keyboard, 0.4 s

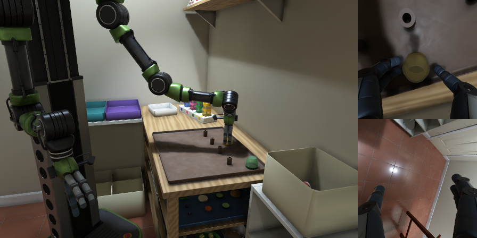R -267 442 553, 46 73 -50, 50 -68 -54, 126, tips 0 -75 146, 12 74 147, -12 74 147. L 260 512 1185, 0 100 0, 24 0 97, 63, tips 0 41 145, 12 -39 146, -12 -39 147. Base. Camera 1350, 0 32 95, 100 0 0

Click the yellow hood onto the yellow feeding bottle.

L> x10 thumb 0 -5 0 index 0 6 0 middle 0 5 0
